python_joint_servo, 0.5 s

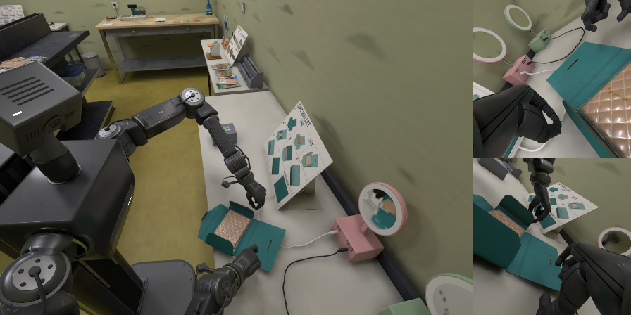R joints 66 57 -89 122 36 -33 41, 482 -90 47, 22 22 -95, 67 68 31, 31, tips 12 9 91, 13 70 91, 5 36 63, -8 34 55, -18 33 50. L joints 100 46 -123 107 63 -28 41, 532 127 36, 1 -5 -100, -79 61 -4, 0, tips 14 -34 101, 15 -44 103, 5 -36 60, -8 -34 53, -18 -33 48. Torso joints 696. Base. Camera 429 -382 759, 5 74 -67, 100 -6 0
right.servo_j([1.158, 1.000, -1.546, 2.130, 0.624, -0.568, 0.719])
right.gripper.move(0.031)
right.move_thumb(0.012, 0.009, 0.091)
right.move_index(0.013, 0.070, 0.091)
right.move_middle(0.005, 0.036, 0.063)
right.move_ring(-0.008, 0.034, 0.055)
right.move_little(-0.018, 0.033, 0.050)
left.servo_j([1.742, 0.805, -2.143, 1.867, 1.102, -0.490, 0.720])
left.gripper.move(0.000)
left.move_thumb(0.014, -0.034, 0.101)
left.move_index(0.015, -0.044, 0.103)
left.move_middle(0.005, -0.036, 0.060)
left.move_ring(-0.008, -0.034, 0.053)
left.move_little(-0.018, -0.033, 0.048)
torso.move(0.696)
base.move(0.000, 0.000, 0.000)

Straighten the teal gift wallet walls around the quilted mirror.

right.servo_j([0.842, 0.776, -1.437, 2.311, 0.005, -1.219, 1.260])
right.gripper.move(0.032)
right.move_thumb(0.013, 0.009, 0.090)
right.move_index(0.013, 0.069, 0.091)
left.servo_j([1.708, 0.931, -2.138, 2.014, 0.958, -0.532, 0.947])
left.gripper.move(0.048)
left.move_thumb(0.012, 0.002, 0.103)
left.move_index(0.013, -0.080, 0.104)
left.move_middle(0.005, -0.036, 0.062)
left.move_ring(-0.008, -0.034, 0.056)
left.move_little(-0.018, -0.033, 0.050)
torso.move(0.693)
